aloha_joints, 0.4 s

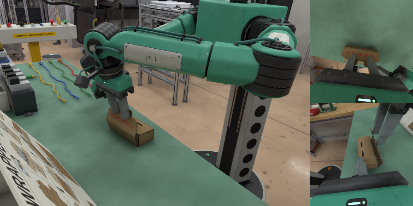R joints 69 3 -70 68 109 -67 118, 589 207 54, -32 75 -58, 92 40 0, 0. L joints 90 46 -87 86 101 -99 64, 622 291 92, -19 -8 -98, 40 -92 0, 38. Torso joints 572. Camera 759 894 416, -34 -84 -43, -93 35 5
[1.575, 0.810, -1.510, 1.498, 1.756, -1.725, 1.120, 0.35, 1.203, 0.058, -1.222, 1.179, 1.908, -1.171, 2.068, 0.00, 0.572]

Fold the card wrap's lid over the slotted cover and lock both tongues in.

[1.589, 0.694, -1.491, 1.177, 1.816, -1.854, 0.944, 0.35, 1.201, 0.056, -1.232, 1.178, 1.899, -1.170, 2.072, 0.00, 0.571]
